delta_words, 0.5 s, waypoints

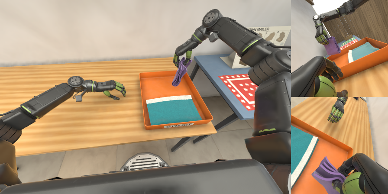R 209 335 493, 14 99 -5, -98 15 9, 6, tips 19 39 123, 20 60 125, 4 59 125, -13 54 122, -27 56 110. L -146 448 354, 55 83 -3, -81 53 -25, 31, tips 15 -24 124, 21 -70 126, 4 -70 125, -13 -70 122, -28 -72 109. Base. Head -5 52. Camera 525, 0 79 61, 100 0 0

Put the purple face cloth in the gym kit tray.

R right 8 down 12 away 2 tipnear 2 ccw 10 tipright 7 close 6t497511496i500489497m500496499r500499500l500499500 L right 0 tipaway 0 open 1t500500500i500500500m500500500r500500500l500500500 B500500500
